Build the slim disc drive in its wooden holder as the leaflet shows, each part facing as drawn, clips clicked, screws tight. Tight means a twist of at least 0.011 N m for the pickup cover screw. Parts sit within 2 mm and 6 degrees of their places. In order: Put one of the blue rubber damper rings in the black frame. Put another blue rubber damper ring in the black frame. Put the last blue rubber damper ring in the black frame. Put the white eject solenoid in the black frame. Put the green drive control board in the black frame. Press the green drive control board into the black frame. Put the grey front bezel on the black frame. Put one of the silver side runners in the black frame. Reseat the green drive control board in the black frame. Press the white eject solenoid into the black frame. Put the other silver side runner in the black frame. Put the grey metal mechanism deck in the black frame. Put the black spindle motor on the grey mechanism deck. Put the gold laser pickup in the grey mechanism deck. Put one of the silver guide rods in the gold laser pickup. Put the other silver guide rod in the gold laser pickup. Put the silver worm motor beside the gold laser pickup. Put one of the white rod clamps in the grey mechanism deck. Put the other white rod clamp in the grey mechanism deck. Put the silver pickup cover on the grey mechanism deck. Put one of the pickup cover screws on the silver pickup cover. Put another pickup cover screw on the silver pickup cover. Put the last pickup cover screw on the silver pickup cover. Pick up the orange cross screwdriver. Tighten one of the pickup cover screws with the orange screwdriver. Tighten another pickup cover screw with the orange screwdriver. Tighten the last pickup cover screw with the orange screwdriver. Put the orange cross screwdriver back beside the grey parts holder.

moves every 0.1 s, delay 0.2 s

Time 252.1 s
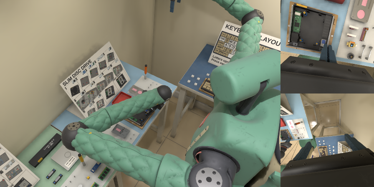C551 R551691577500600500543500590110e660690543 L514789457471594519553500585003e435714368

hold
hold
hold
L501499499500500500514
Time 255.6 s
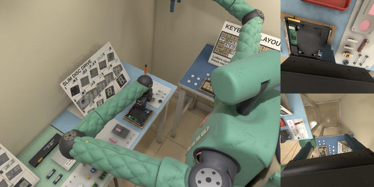C551 R551691577500600500543500590110e660690543 L505790463500600500553500585000e433718361

L500505498
L500502498
L500499498
L500496498500500500509
hold
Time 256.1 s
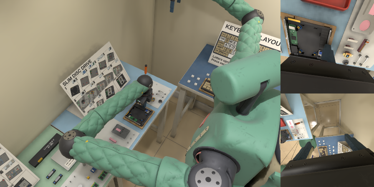C551 R551691577500600500543500590110e660690543 L505790463500600500553500584000e432718361

hold
L501498498
hold
hold
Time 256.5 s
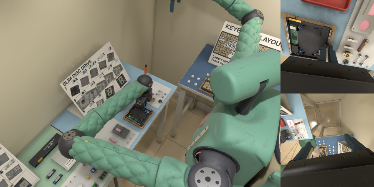C551 R551691577500600500543500590110e660690543 L505789462500600500553500584008e432717361

L500500499
L500502498
L500502498
hold
hold
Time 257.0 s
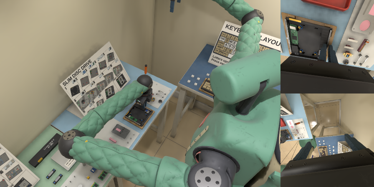C551 R551691577500600500543500590110e660690543 L505790462500600500553500584008e432718360

L500499499500500500497
hold
hold
L501499499
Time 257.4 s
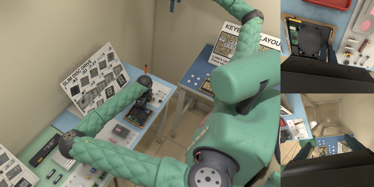C551 R551691577500600500543500590110e660690543 L505790462500600500553500585003e432718360

hold
L501499499501500500497
hold
L500499499500500500500
L500499499500500500506
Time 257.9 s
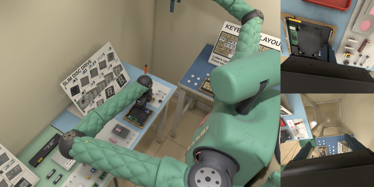C551 R551691577500600500543500590110e660690543 L505790462500600500553500585003e432718360

hold
L500498499
L500497498
hold
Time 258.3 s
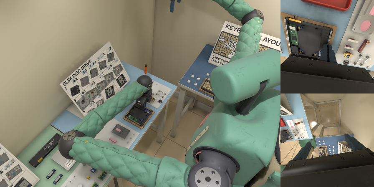C551 R551691577500600500543500590110e660690543 L505790462500600500553500585003e432718360

hold
L501498499
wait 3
L500499499
L500500498500500500514
L500500498500500500506
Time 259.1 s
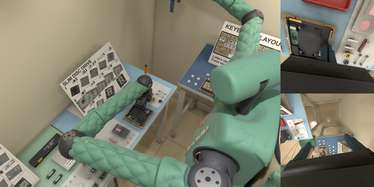C551 R551691577500600500543500590110e660690543 L505790462500600500553500585003e432718360

hold
hold
hold
L501498499
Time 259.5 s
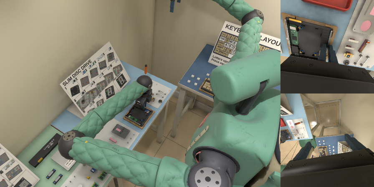C551 R551691577500600500543500590110e660690543 L505790462500600500553500585008e432718360

L501498500
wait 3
L501497498
L501495498
L500492497500499500500
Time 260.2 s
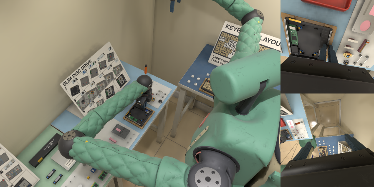C551 R551691577500600500543500590110e660690543 L505790462500600500553500585008e432718360

L498490496500497500503
L496490493500493500500e499502496
L494492489500489500506e498504492
L492495485500486500500e496505488
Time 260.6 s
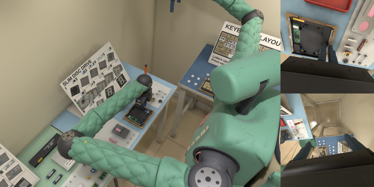C551 R551691577500600500543500590110e660690543 L504786461500600500549500587011e431717359

L490497482500483500504e495506484
L489498480500481500500
L489498481500480500503
L490499481500480500500
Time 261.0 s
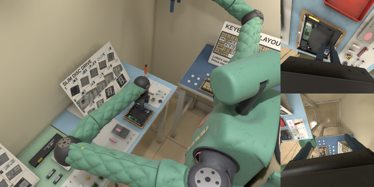C551 R551691577500600500543500590110e660690543 L500785454500600500527500596018e429718351

L489500481500480500503
L488500481500481500500
L488499481500481500504
L489499481500481500500
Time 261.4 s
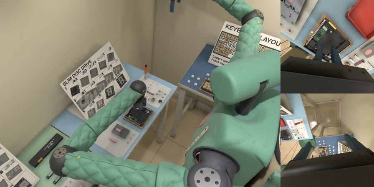C551 R551691577500600500543500590110e660690543 L495786447500600500499500600024e426720341

L489500481500481500503
L489500480500480500500
L488499481500480501503
L488498481500481501500
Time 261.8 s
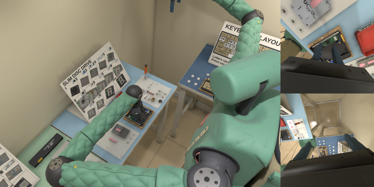C551 R551691577500600500543500590110e660690543 L490786439500600500471500596031e425723331

L488498481500481500503
L487499480500480500500
L489499481500481500504
L489499480500481500500
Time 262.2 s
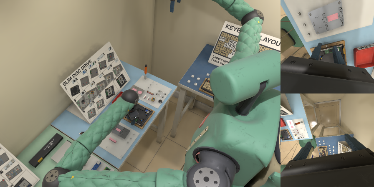C551 R551691577500600500543500590110e660690543 L486786433500600500448500585037e424724324

L489499480500481500503
L489499482500481500500
L489499483500481500500
L491501485500485500500
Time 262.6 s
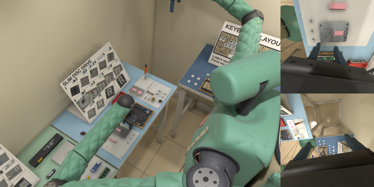C551 R551691577500600500543500590110e660690543 L480786424500600500424500565044e424726311

L493504486500489500500
L496505490500493500500
L498505493500496500504
L499504496
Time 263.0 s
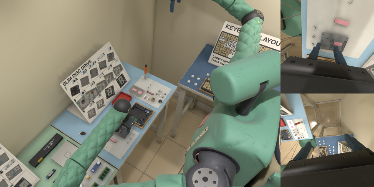C551 R551691577500600500543500590110e660690543 L477787419500600500414500551044e425728304

L500503497
L500501498500500500497
hold
hold
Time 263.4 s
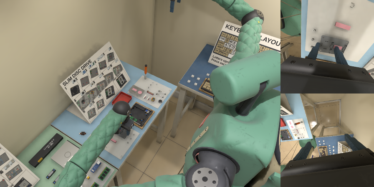C551 R551691577500600500543500590110e660690543 L477789418500600500413500550048e425729303

hold
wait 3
L500501499
L500502499
L500503498
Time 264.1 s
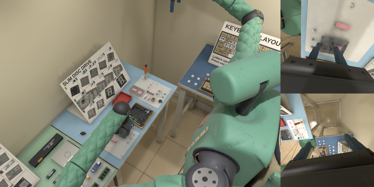C551 R551691577500600500543500590110e660690543 L477789418500600500413500550045e425729303

L500502498
L500502499
hold
L501500499
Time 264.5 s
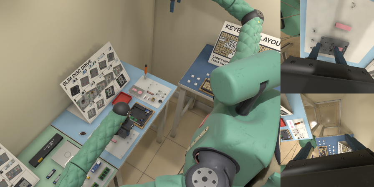C551 R551691577500600500543500590110e660690543 L476791418500600500413500550045e425730302

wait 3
L500499499500500500496
hold
hold
L501499499500500500496
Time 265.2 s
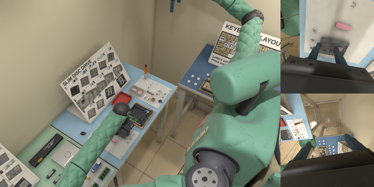C551 R551691577500600500543500590110e660690543 L476791418500600500413500550044e425730303

hold
hold
hold
L500499499500500500497
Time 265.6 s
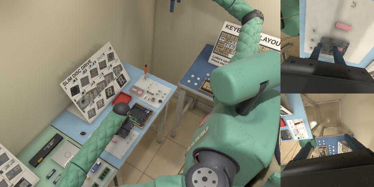C551 R551691577500600500543500590110e660690543 L476791418500600500413500550039e425730303

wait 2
L501497498
L501495498
L501493499
L501491499
L504490502
L507491506
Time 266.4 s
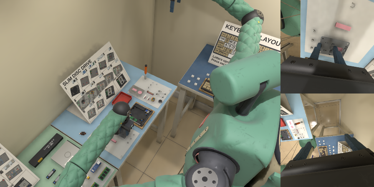C551 R551691577500600500543500590110e660690543 L477789418500600500413500550039e425729303

L511493512500501500500
L515494516
L518495520500501500500
L519497522
